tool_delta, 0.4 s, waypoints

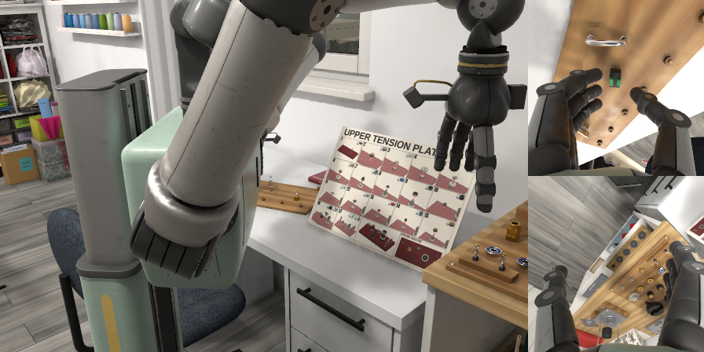R 280 253 629, 0 100 0, 11 0 99, 126, tips 0 -75 145, 23 74 147, 0 74 147, -23 74 147. L -57 557 1498, 0 100 0, -4 0 -100, 36, tips 0 28 144, 23 -26 146, 0 -26 147, -23 -26 146. Base. Camera 629, -1 35 94, 100 4 0

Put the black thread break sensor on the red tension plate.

R500500500500500500500 L498500540500500499500t500500500i500500500m500499500r500500500 B500500500
